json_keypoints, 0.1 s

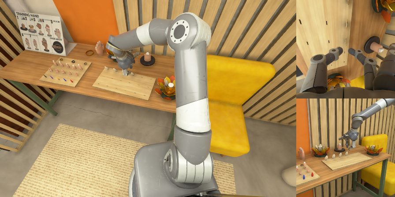R 715 149 115, 34 -17 -93, 83 -42 38, 15, tips 0 -20 176, 30 124 157, 0 18 178, -30 125 156. Base. Head -10 56. Camera 10 144 772, 55 -10 -83, -17 -98 0
{"arm": {"points": [674.3, 169.9, 226.6, 700.1, 156.6, 108.9, 729.0, 141.9, 122.1], "thumb": [0.0, -20.5, 176.2], "index": [30.3, 124.5, 157.2], "middle": [0.0, 17.9, 177.9], "ring": [-30.3, 125.1, 156.5]}, "base": [0.0, 0.0, 0.000], "head": [-0.175, 0.976]}

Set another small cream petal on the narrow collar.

{"arm": {"points": [674.3, 170.1, 226.9, 700.0, 157.0, 109.1, 729.2, 142.4, 122.3], "thumb": [0.0, -20.4, 176.2], "index": [30.3, 125.1, 157.0], "middle": [0.0, 18.0, 177.9], "ring": [-30.3, 125.8, 156.5]}, "base": [0.1, 0.0, 0.000], "head": [-0.177, 0.976]}
